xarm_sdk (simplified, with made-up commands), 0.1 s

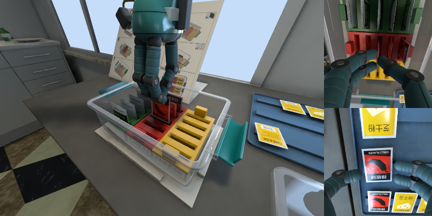R 429 -409 22, 0 0 -100, 27 96 0, 47, tips 0 -32 130, 12 32 131, -12 32 130. L 387 78 103, -4 0 -100, 94 -35 -4, 0, tips 0 7 146, 12 -8 147, -12 -8 146. Base. Head 15 35. Camera 193 23 210, 79 21 -58, 26 -97 0
right.set_servo_cartesian([428.7, -408.9, 22.3, -179.9, -0.1, 164.3])
right.set_gripper_position(315)
right.move_thumb(0.0, -32.3, 129.6)
right.move_index(11.5, 31.6, 131.0)
right.move_middle(-11.5, 31.5, 130.3)
left.set_servo_cartesian([386.6, 78.2, 103.0, -177.7, 1.0, 69.7])
left.set_gripper_position(0)
left.move_thumb(0.0, 6.7, 145.7)
left.move_index(11.5, -7.9, 146.7)
left.move_middle(-11.5, -8.4, 146.5)
base.move(0.0, 0.0, 0.0)
head.move(15.1, 35.4)

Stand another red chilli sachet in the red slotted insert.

right.set_servo_cartesian([428.8, -408.9, 10.5, -179.9, 0.0, 164.3])
right.set_gripper_position(317)
right.move_thumb(0.0, -32.5, 129.6)
right.move_index(11.5, 31.9, 131.1)
right.move_middle(-11.5, 31.6, 130.2)
left.set_servo_cartesian([386.1, 77.9, 90.5, -177.8, 1.0, 69.7])
left.move_thumb(0.0, -1.7, 140.9)
left.move_index(11.5, -0.7, 143.8)
left.move_middle(-11.5, -1.4, 143.5)
base.move(0.0, -0.1, 0.0)
head.move(15.2, 35.3)
